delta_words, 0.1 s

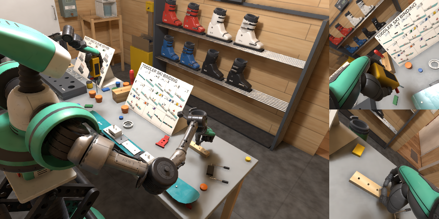R 218 762 855, -3 100 -3, 70 4 71, 0, tips 18 39 106, 18 58 107, 7 45 64, -10 41 57, -21 41 52. L -349 505 1139, -1 100 1, -71 0 -70, 36, tips 15 -21 125, 21 -72 125, 4 -71 125, -12 -63 121, -28 -68 109. Base. Camera 817, 3 55 83, 100 -5 0

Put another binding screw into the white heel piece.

R left 1 up 25 tipaway 0t501502499i500498499m500500500r499500501l501499500 L up 1 close 15t504464487i500523492m500513495r500500500l500500500 B500500500
